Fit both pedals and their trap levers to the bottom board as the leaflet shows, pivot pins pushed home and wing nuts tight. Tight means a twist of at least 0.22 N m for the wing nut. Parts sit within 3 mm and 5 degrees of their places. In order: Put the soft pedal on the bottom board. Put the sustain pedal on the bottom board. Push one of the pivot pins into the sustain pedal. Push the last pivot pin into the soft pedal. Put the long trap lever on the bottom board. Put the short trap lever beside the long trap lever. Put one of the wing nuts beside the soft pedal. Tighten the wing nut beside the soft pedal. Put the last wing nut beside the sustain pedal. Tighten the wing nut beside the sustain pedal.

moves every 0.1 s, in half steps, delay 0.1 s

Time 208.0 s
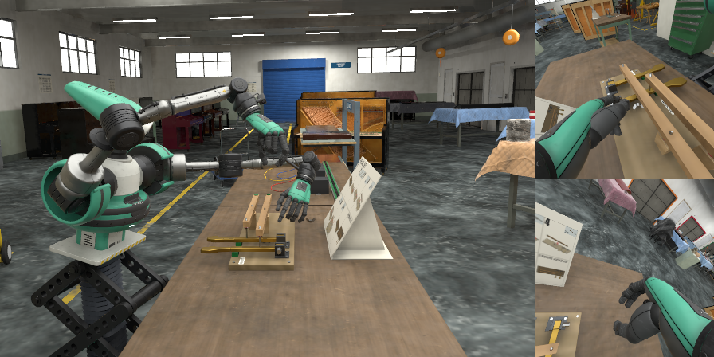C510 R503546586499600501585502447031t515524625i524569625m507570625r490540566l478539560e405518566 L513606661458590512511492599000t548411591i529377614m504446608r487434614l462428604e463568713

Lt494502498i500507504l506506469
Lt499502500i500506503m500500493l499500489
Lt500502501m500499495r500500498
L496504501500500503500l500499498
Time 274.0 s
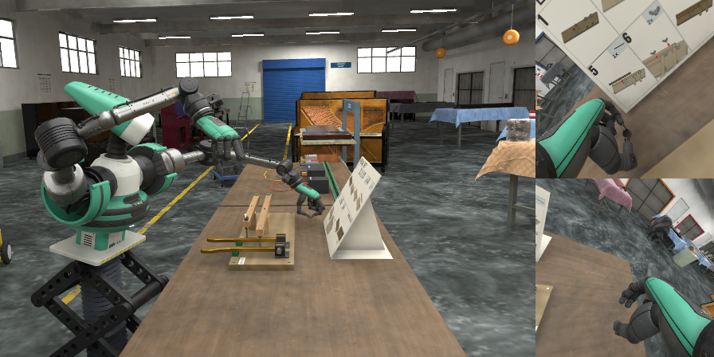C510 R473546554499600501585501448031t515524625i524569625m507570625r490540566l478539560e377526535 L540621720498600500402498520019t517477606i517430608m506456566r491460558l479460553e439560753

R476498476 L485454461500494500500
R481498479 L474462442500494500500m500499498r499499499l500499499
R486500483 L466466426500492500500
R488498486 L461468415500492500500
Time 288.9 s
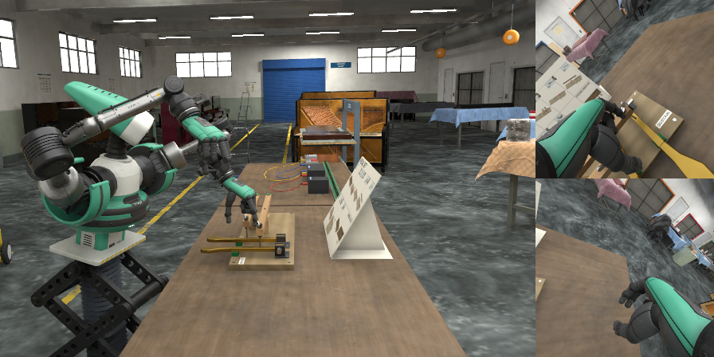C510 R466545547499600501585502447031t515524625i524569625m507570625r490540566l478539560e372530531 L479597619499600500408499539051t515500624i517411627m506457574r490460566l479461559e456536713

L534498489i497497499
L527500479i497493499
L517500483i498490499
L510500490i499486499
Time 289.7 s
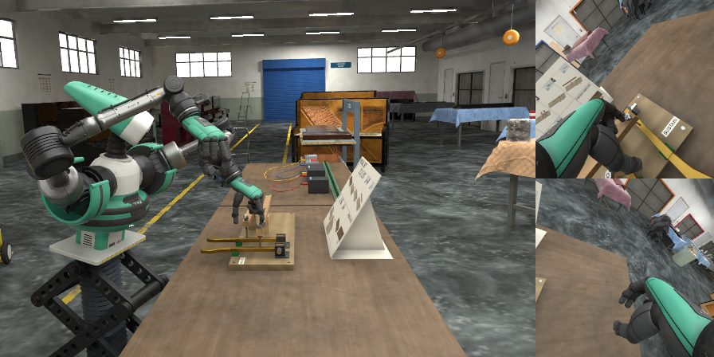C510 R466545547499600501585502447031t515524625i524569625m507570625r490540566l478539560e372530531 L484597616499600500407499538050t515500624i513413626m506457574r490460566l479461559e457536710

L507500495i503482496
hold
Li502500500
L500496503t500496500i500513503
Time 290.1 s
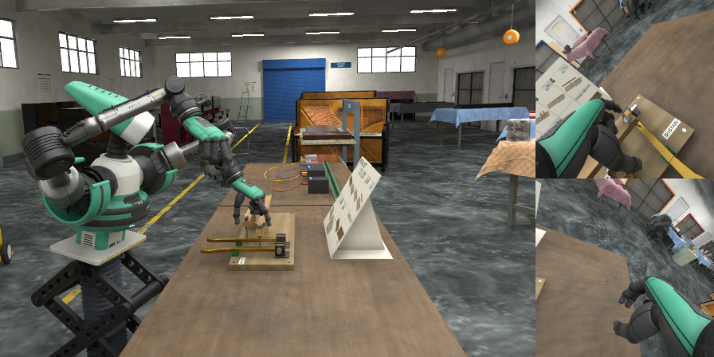C510 R467545547499600501585502447031t515524625i524569625m507570625r490540566l478539560e372530531 L485597616499600500407499538060t515500624i516394622m506457574r490460566l479461559e457536710

L499490508t500492495i499521495
L499482513t500488487i499519493
L498474511t501488483i500505502
L502474506500486500500t501491487
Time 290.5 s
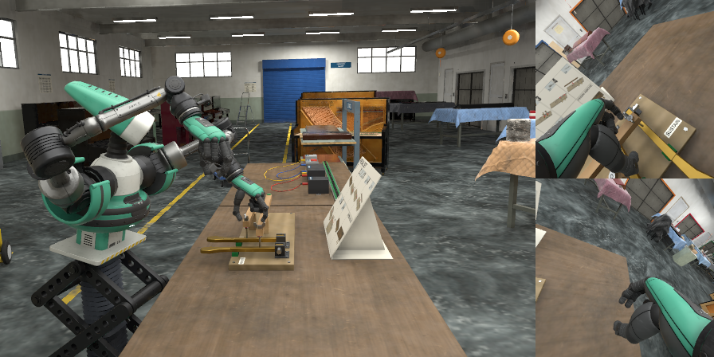C510 R467545547499600501585502447031t515524625i524569625m507570625r490540566l478539560e372530531 L485595617499600500407499538038t515489617i515415618m506457574r490460566l479461559e456536711

L507486495500458500500t501490493e496478459
L510498486500432500500t499500501i500509498e498476423
L513502481500414500500t500495500i501521494m500500498r500500498l500500498e497480405
L513502481500406500500t500497499i500504496m500499500r500500501l501500500e495490391
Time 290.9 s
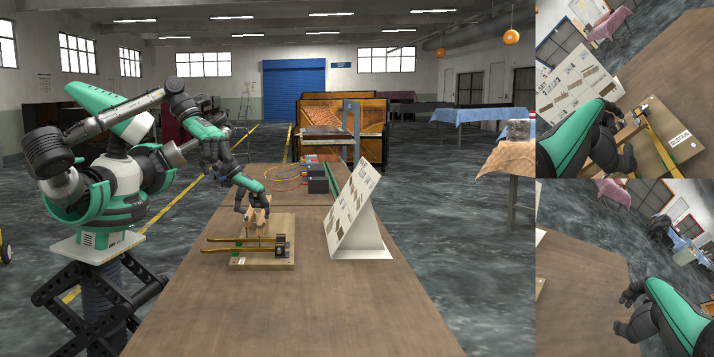C510 R466545547499600501585502447031t515524625i524569625m507570625r490540566l478539560e372530531 L487592616499600499400499504032t516481608i515413624m506457574r490460566l479461559e456532704

L513504484502404499500t501495498i500501490m500500501r500500501l500500501e492502391
L511504485503404500500t501498499i501502487m500500501e491516392
L510504483503402500500i501508489e486526395
L507504485500404500500i501510495e485534405
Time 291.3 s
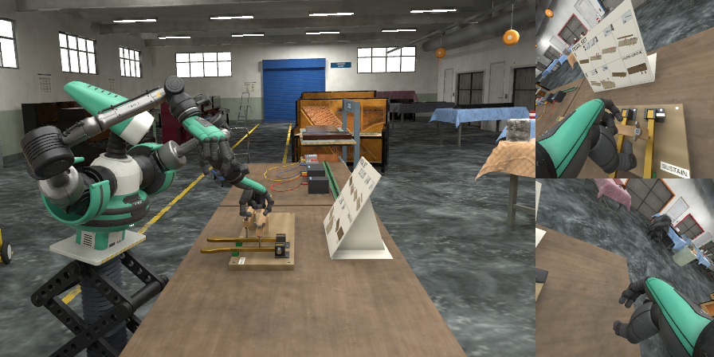C510 R466545547499600501585502447031t515524625i524569625m507570625r490540566l478539560e372530531 L489593613499600499421499439023t517477607i516422611m506456574r490460566l479461560e454532683

L504504492500410500500i500502499e492550422
L502512499500430500500i501505500
L501526502500464500500t499503500i500502499
L501532502t500496498i502510497m500500498r500500498l501500498e508528494
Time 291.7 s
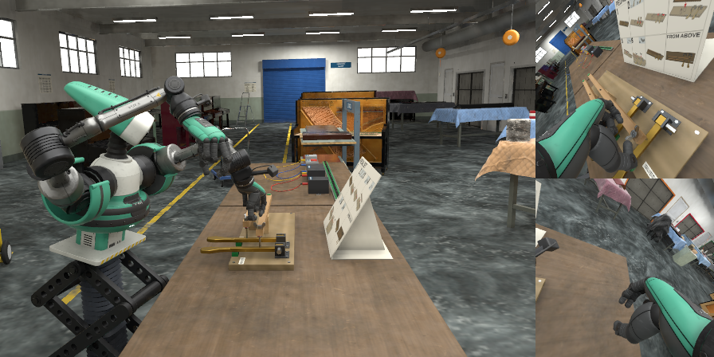C510 R466545547499600501585502447031t515524625i524569625m507570625r490540566l478539560e372530531 L490595611500600499466498406019t517477607i517428608m506456574r490460566l478461560e453541666

L500528500t500500499i500501500m500500501r499500500l501500500e509524503
L500520500t500497499i500503499m500500499e507516503
Lt500500501i499496501m500500501r500500501l500500501e503508505
Lt500500501
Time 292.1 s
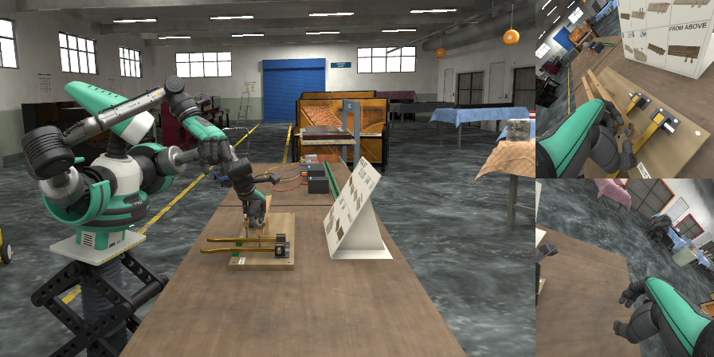C510 R466545547499600501585502447031t515524625i524569625m507570625r490540566l478539560e372530531 L490601611500600499467499406016t517476606i517433607m506456574r490460566l479461560e454546666

hold
hold
L503500500502500499500t501495500i501505500
L506502498
hold
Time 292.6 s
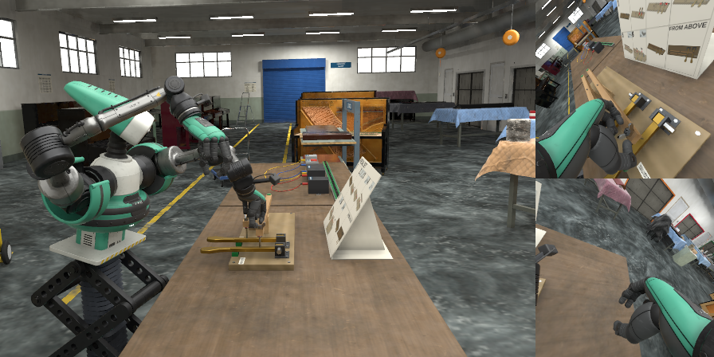C510 R466545547499600501585502447031t515524625i524569625m507570625r490540566l478539560e372530531 L490601611500600499467499406017t517476607i517430607m506457574r490460566l479461560e454546666

L502500499i500505500
Lt500499500
L500500500500504500500t500499500i500505500
L500500500500530500500t500497500i501505500
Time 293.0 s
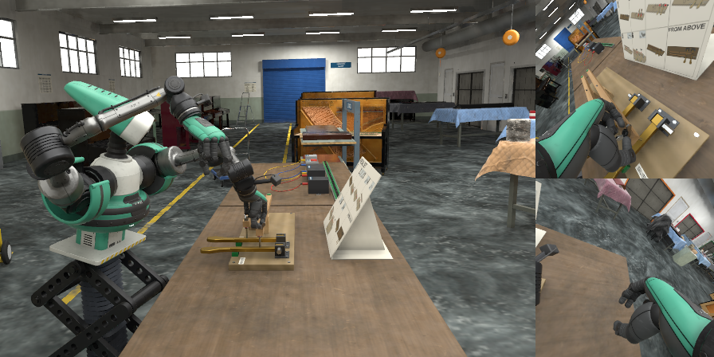C510 R466545547499600501585502447031t515524625i524569625m507570625r490540566l478539560e372530531 L491601611500600499467499406008t518470607i518437608m506457574r490460566l479461560e454547665

L500500503500556500500t500496500i501505500
L500498503500570500500t500496500i501505500e515472553
L498498501500572500500t500497500i500499500
L500498500500572500500t500500499i500501499
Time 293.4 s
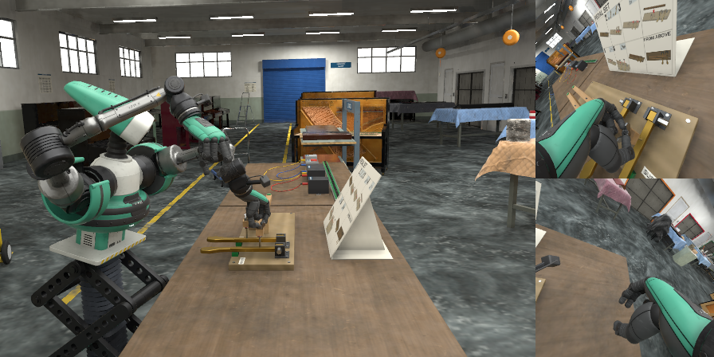C510 R466545547499600501585502448031t515524625i524569625m507570625r490540566l478539560e372529531 L491601611500600499438500421003t518467607i519442608m506457574r490460566l479461560e456543672

L500500500500570500500t500498498i500505498m500500499r500500499l500500499e509480562
L503498500500564500500i501506497m500500498r500500498l500500498
L500498500498556501500t499497498i501507497m500500497r500500497l500500497
L500498500498550501500t499495498i501507497m500500497r500500497
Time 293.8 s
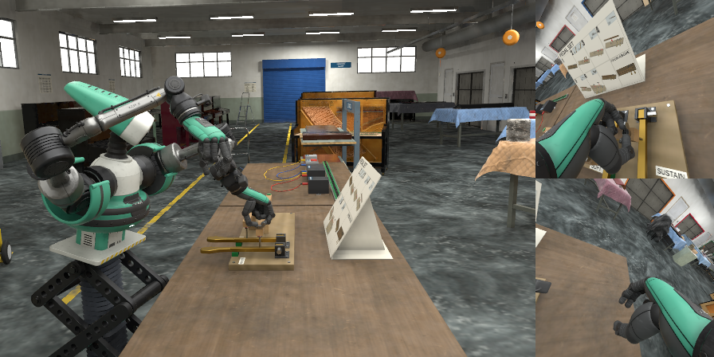C510 R466546547499600501585502447031t515524625i524569625m507570625r490540566l478539560e372530531 L491601611500600500408500461003t518467606i518442608m506457573r490460565l479461559e458539684

L500498500500550500500m500500497r500500497l501500497
L500498500500550500500t500494497i502508496m500500497r500500497e502496545
L500500500500550500500t500493496i502509495m500500497r500500497l501499498
L498500501500550500500t499492496m500500497r500499498l500499498
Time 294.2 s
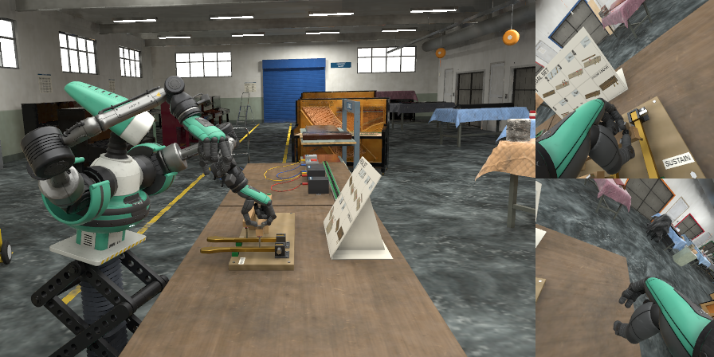C510 R466545547499600501585502447031t515524625i524569625m507570625r490540566l478539560e372530531 L492601611499600500400499497003t519467607i518442608m506456569r490460562l479461556e459539694

L497500500500550500500i502510495
L499500498500552500500t498491496i502511494
L499500498498552501500t498491495r499499499
L497500500498552501500t498490495i502512493e500514542
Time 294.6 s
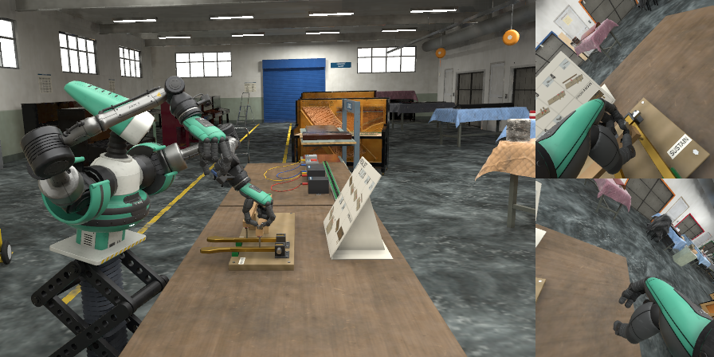C510 R467545547499600501585502447031t515524625i524569625m507570625r490540566l478539560e372529531 L492601611500600501405499532003t520467607i519442609m506456567r490459560l479460554e460541704

L497500500500550500500i502513492
L496500498501550502500t497489494
L496500498501548502500t498487493i503514492
L496500498498532501500
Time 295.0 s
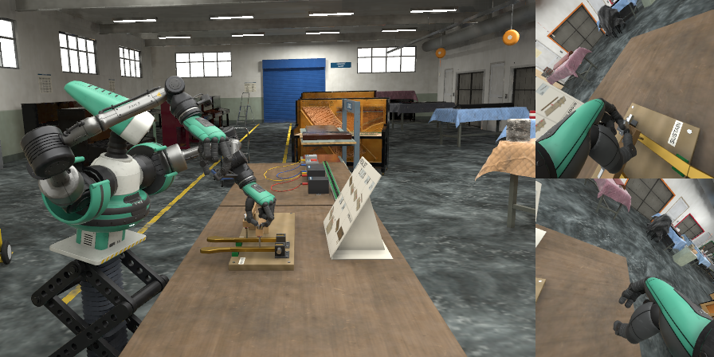C510 R467545547499600501585502447031t515524625i524569625m507570625r490540566l478539560e372529531 L493601611499600501423499563002t522466607i518441609m506456566r490459559l479460554e460544711

Lt497486493i503515491m500499499r500499499
L494500499t496486492i503516490l500499499
hold
L499498498500500500500t496485491i503518489m500500499r500499499
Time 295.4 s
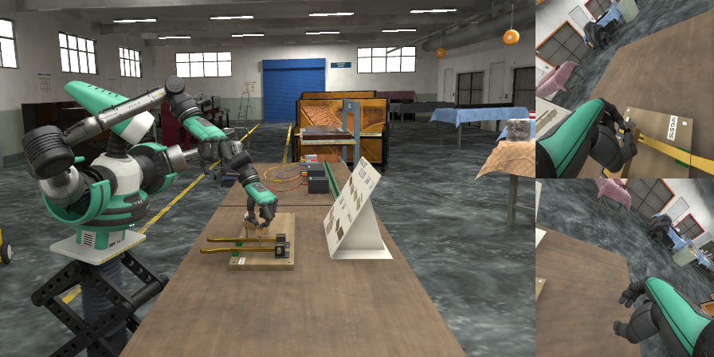C510 R467545547499600501585502447031t515524625i524569625m507570625r490540566l478539560e372529531 L493601611500600500432500573002t523466607i519441609m506456566r490458558l478459553e460546713

hold
Lt496483490i503519488m500500499r500500499l500500499
hold
L500500500500500500500t497482489i504519487m500500499r500500499
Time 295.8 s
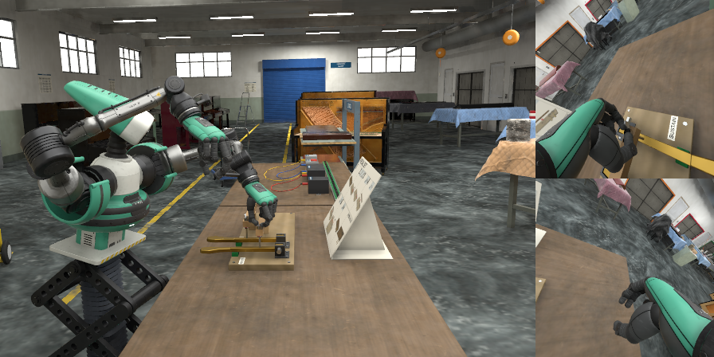C510 R466545547499600501585502447031t515524625i524569625m507570625r490540566l478539560e371529531 L493601611500600500432500573002t523466607i518442609m506456565r490458557l478459552e460546713

Lt497481488i504520486
hold
hold
L500500500500500500500
Li504520486m500499499r500499499l500499499
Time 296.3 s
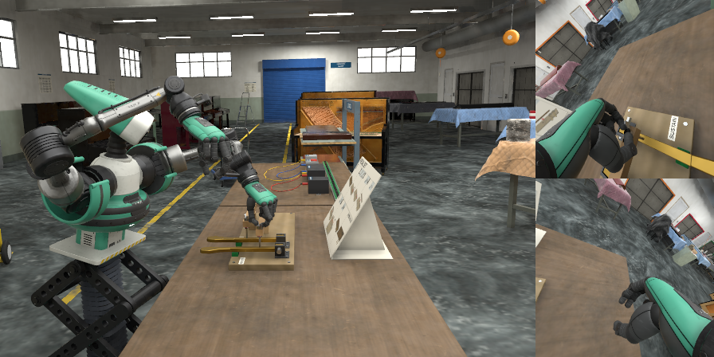C510 R466545547499600501585502447031t515524625i524569625m507570625r490540566l478539560e371529531 L493601611500600500431500573002t523466607i518442609m506456564r490458557l478459552e460546713

hold
hold
hold
L497500500502494503500t498489494i502512493
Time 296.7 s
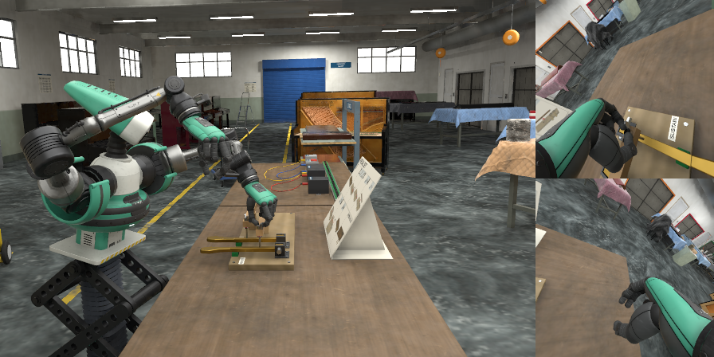C510 R466545547499600501585502447031t515524625i524569625m507570625r490540566l478539560e371529531 L493601611501600500431500572002t523466607i518442609m506455563r490457556l478458551e460546713

L494502499501484504500t500499500i500501500
L496502498500476503500t500501500i500499500
L496502498500474500500t501502500i500498500
L497502500502478499500t501503500i500497500
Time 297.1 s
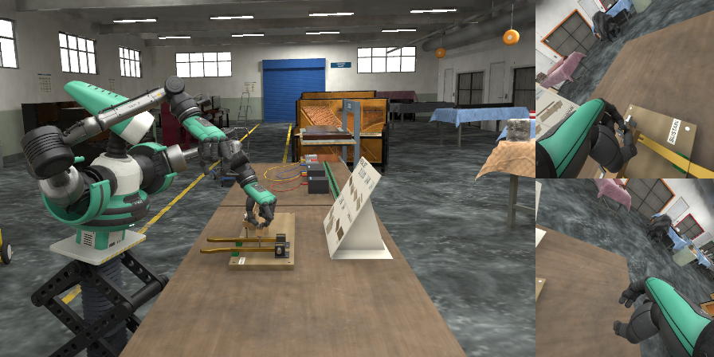C510 R466545547499600501585502447031t515524625i524569625m507570625r490540566l478539560e372529531 L493601611499600500424499565003t523466607i518442609m506455563r490457556l478458551e460545711

L498498501500484500500t501504500i500497500
L500488500t498507500i499490499m500501504r500501502l501502502
L500474500500496500500t495510499i498488498m500500506r500502506l500501503
L500456500t495507500i499491499m500500506r500501504l500501504e492476496
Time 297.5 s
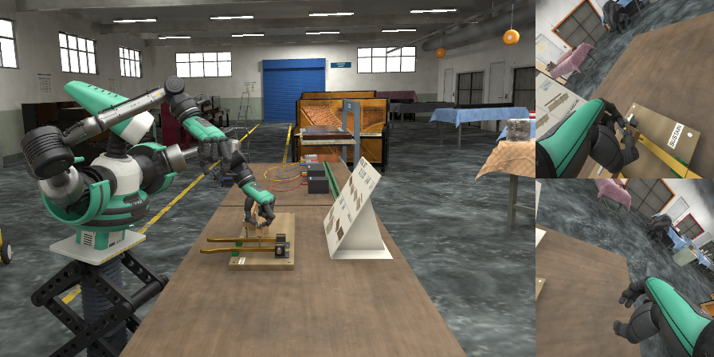C510 R466545547499600501585502447031t515524625i524569625m507570625r490540566l478539560e371529531 L492599611499600500417499555012t522472607i518435609m506455565r490457557l478459552e460544710

L500440503t496503499m500500506r500503504l500501503
L501426516t498500500m500501505r500502504l501502504
L505418538i500501500m500501504l501501504
L509420569t499500500l501501503
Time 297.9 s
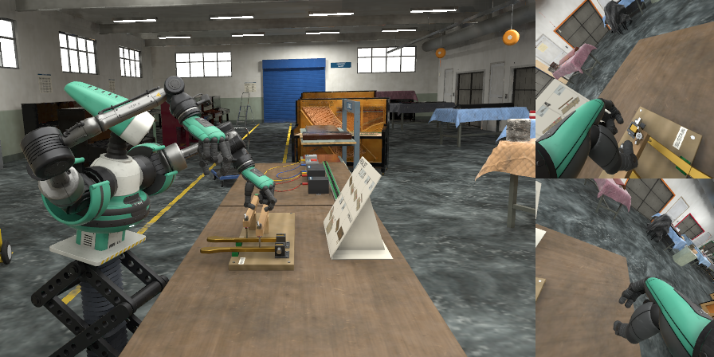C510 R466545547499600501585502447031t515524625i524569625m507570625r490540566l478539560e372530531 L493586613499600500416499555020t518477606i517428608m506456573r490461563l478461557e458540710

L512424591r500500502e474490574
L515434602501502502500l500500501e468494581
L518442602r500499501
L514452590
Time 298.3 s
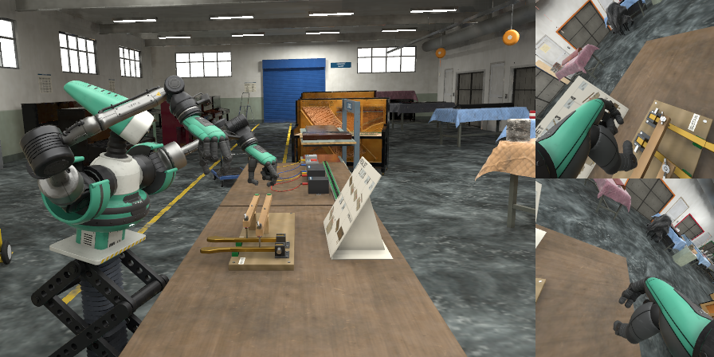C510 R466545547499600501585502447031t515524625i524569625m507570625r490540566l478539560e371529531 L495572632499600500417499555019t517477606i517429608m506456574r490461565l478461559e453537725

L513458571
L509466552
L507474534
L503486518
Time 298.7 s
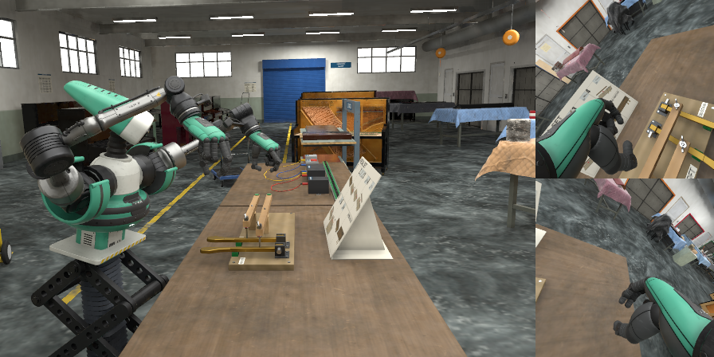C510 R466545547499600501585502447031t515524625i524569625m507570625r490540566l478539560e371529531 L498564645499600500417499556019t517477606i517429608m506456574r490460566l478461559e448539735

hold
hold
hold
hold
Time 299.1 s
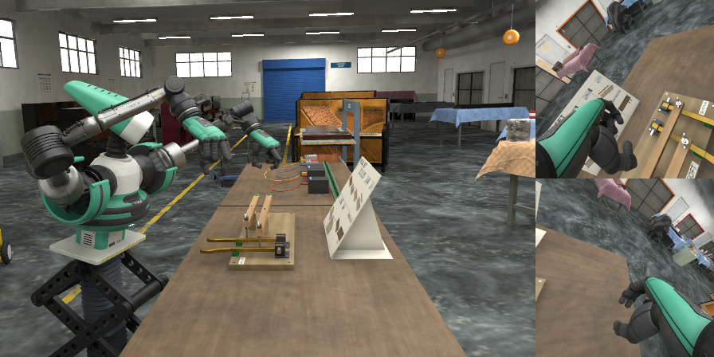C510 R466545547499600501585502447031t515524625i524569625m507570625r490540566l478539560e371529531 L498562647499600501417499556019t517477606i517429608m506456574r490460566l478461559e448539736

L500498500
hold
hold
hold
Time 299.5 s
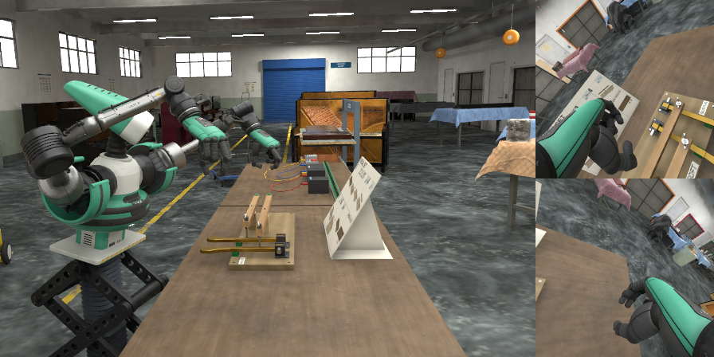C510 R466545547499600501585502447031t515524625i524569625m507570625r490540566l478539560e371529531 L498562647499600501417499556019t517477606i517429608m506456574r490460566l478461559e448539736

hold
hold
hold
hold
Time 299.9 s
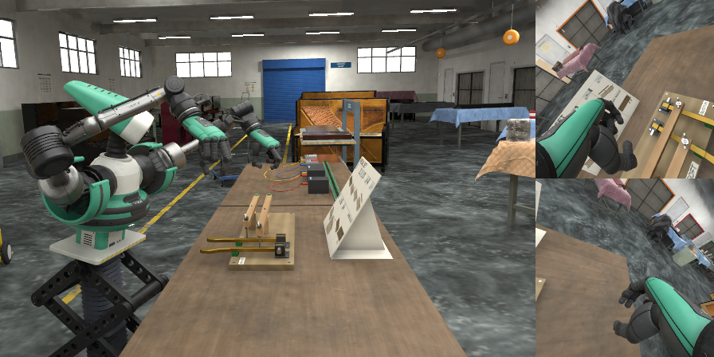C510 R466545547499600501585502447031t515524625i524569625m507570625r490540566l478539560e371529531 L498562647499600501417499556019t517477606i517429608m506456574r490460566l478461559e448539736

done
